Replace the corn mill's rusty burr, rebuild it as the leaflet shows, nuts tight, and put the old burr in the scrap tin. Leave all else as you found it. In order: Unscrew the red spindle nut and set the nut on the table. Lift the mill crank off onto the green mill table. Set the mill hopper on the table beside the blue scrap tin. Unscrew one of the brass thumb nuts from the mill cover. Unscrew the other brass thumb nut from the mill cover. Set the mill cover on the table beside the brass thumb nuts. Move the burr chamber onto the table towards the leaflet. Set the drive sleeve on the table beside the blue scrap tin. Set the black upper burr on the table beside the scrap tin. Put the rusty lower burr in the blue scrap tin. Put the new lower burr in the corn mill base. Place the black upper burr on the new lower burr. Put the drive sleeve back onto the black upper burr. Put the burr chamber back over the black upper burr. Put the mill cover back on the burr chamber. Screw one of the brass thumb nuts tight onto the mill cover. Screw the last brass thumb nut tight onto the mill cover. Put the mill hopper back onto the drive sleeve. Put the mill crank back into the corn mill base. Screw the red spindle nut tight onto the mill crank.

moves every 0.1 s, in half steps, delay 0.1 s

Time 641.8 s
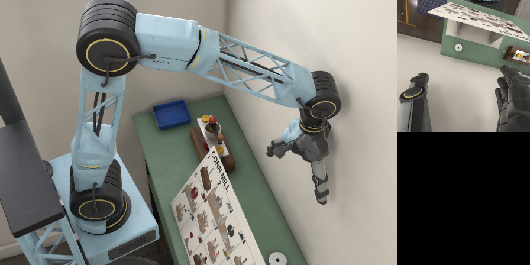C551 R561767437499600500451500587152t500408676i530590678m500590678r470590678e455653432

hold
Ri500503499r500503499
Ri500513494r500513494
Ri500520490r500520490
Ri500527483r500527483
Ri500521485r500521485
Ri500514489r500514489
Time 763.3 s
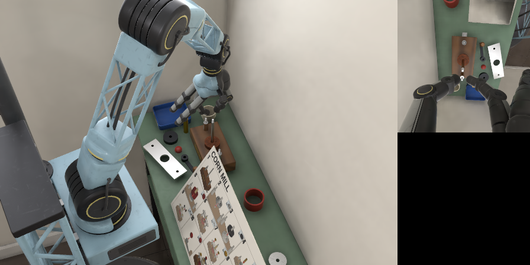C551 R505812531500600499405500467009t500481676i530624657m500514679r470624657e474661456

Rt500505500m500494500
Rt500502500m500498500
R500500500498500499500t500497500m500507500
R501502498497500498500t500492500m500511500
R501524498491500496500t500489500m500513500
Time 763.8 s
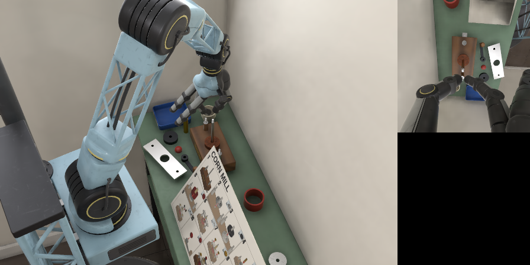C551 R505813531501600498406500467010t500482676i530625657m500515678r470625657e474661457

R503554500482500494500t500488500m500512500
R503580502476500492500t500488500m500512500
R500590503471502489500t500488500m500512500
R499592502469502488500t500488500m500512500
R499594502468500487500t500488500m500512500
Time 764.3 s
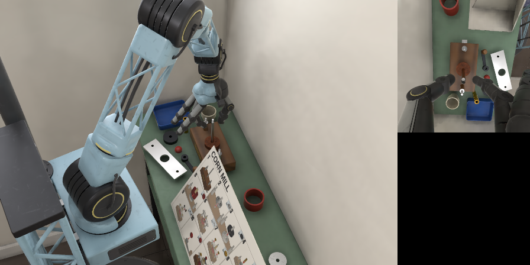C551 R506831531507597477405500468046t500465676i530625657m500534678r470625657e483673477

R500592500473500490500t500490500m500509500
R500582500480500493500
R501562498489500495500
R500544500
R500524500
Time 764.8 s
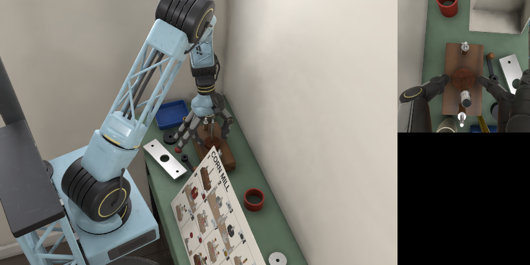C551 R506849530512592463405500468063t500456676i530625657m500542678r470625657e488686495

hold
hold
R498498499
hold
R500502500
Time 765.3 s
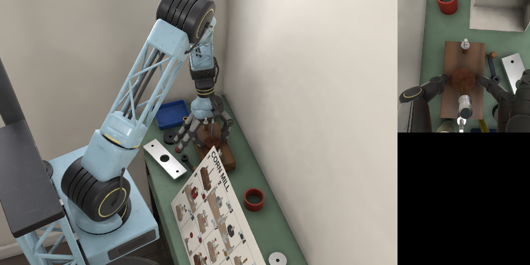C551 R506851530513592463405500468064t500455676i530625657m500542678r470625657e488688497

R499508502
R499510502
Rt500501500m500499500
Rt500504500m500496500
Rt500505500m500495500
Rt500505500m500495500
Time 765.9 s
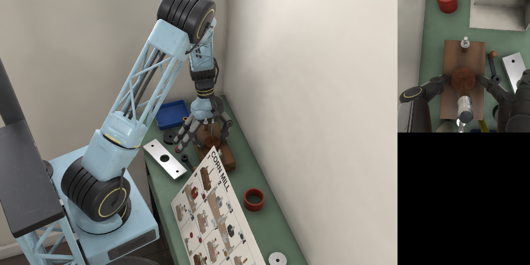C551 R506852531512592463405500468062t500457676i530625657m500542678r470625657e488689498

Rt500505500m500495500
Rt500505500m500495500
Rt500501500m500495500
Rm500494500
Rt500506499i500499500m500492499r500499500
R501504498t500514497i500496503m500482495r500496503
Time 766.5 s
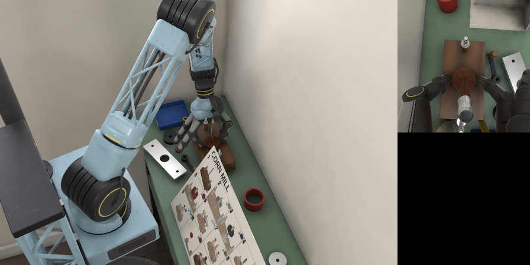C551 R506852531513592463405500468054t500460676i530625657m500537678r470625657e488689498

Rt500521494i500493506m500472491r500493506
Rt500521494i500492506m500471490r500492506
R498502499t500521494i500492506m500470490r500492506
Ri500492506r500492506
Ri500492505r500492505
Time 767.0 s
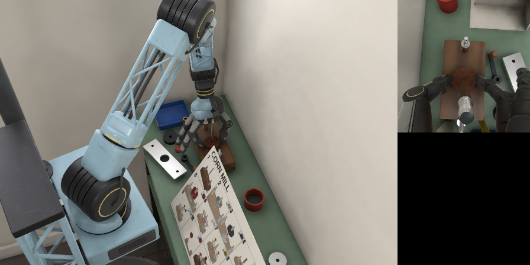C551 R506852531513592463405500468049t500463675i530614665m500535678r470614665e488689498

R500500500i500492505r500492505
R500496500i500492505r500492505
R500490500i500492505r500492505
R500484497502500501500i500492505r500492505
R500480497504500501500
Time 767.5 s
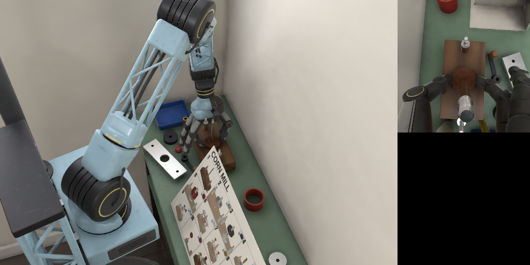C551 R506851531513592463405500468049t500463675i530602673m500535678r470602673e488688497

R501478498508500503500
R500478500509500504500
R501476498512500504500
R500474497514500505500
R500470497514500505500
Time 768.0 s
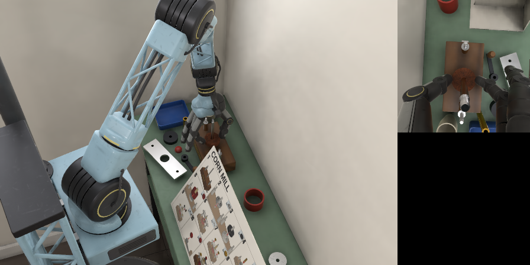C551 R506846530510595471405500468049t500463675i530598676m500535678r470598675e488682489

R502470497515500506500
R502468497518500506500
R502464497520500507500
R500460497521500508500
R500460497521500508500
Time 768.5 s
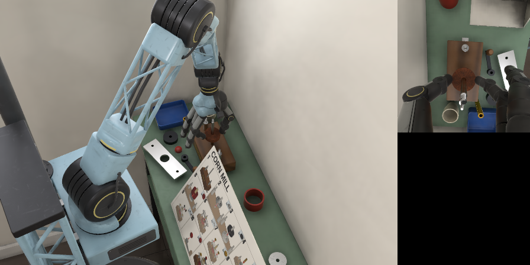C551 R506838530505599485405500468049t500463675i530598676m500535678r470598676e487674475

R501456496521500508500
R502452497518500506500
R501452498512500504500
R501456498505500504500
R500470500
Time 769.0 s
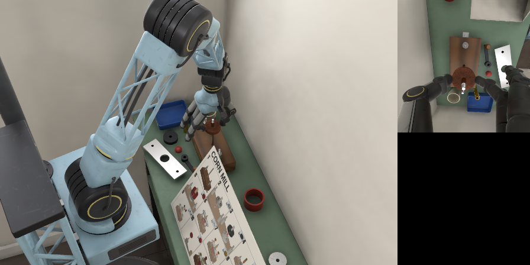C551 R506827530501600500405501468049t500463675i530598676m500535678r470598676e484667461

R500486500
hold
hold
R500474500
R500452500
